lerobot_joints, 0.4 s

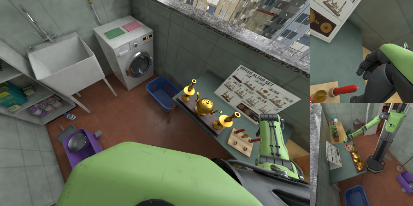R joints 12 44 56 -67 53, 383 -653 195, -31 -15 -94, 36 -93 3, 42, tips 15 18 124, 24 75 126, 7 75 125, -10 40 66. Torso joints 852. Base. Camera 114 12 888, 47 9 -88, 18 -98 0
{"j1.pos": 12.4, "j2.pos": 43.8, "j3.pos": 56.0, "j4.pos": -67.0, "j5.pos": 53.1, "grip.pos": 44, "thumb_x.pos": 14.8, "thumb_y.pos": 18.1, "thumb_z.pos": 124.2, "index_x.pos": 23.9, "index_y.pos": 75.5, "index_z.pos": 125.6, "middle_x.pos": 6.7, "middle_y.pos": 75.0, "middle_z.pos": 125.4, "ring_x.pos": -10.1, "ring_y.pos": 40.4, "ring_z.pos": 65.8, "t1.pos": 851.9, "forward.pos": 0.0, "left.pos": 0.0, "turn_left.pos": 0.0}

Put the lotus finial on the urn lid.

{"j1.pos": 8.1, "j2.pos": 41.7, "j3.pos": 55.9, "j4.pos": -54.9, "j5.pos": 43.4, "grip.pos": 44, "thumb_x.pos": 14.9, "thumb_y.pos": 18.0, "thumb_z.pos": 124.2, "index_x.pos": 23.9, "index_y.pos": 76.0, "index_z.pos": 125.6, "middle_x.pos": 6.8, "middle_y.pos": 75.1, "middle_z.pos": 125.3, "ring_x.pos": -10.1, "ring_y.pos": 40.5, "ring_z.pos": 65.5, "t1.pos": 851.9, "forward.pos": 0.0, "left.pos": 0.0, "turn_left.pos": 0.0}
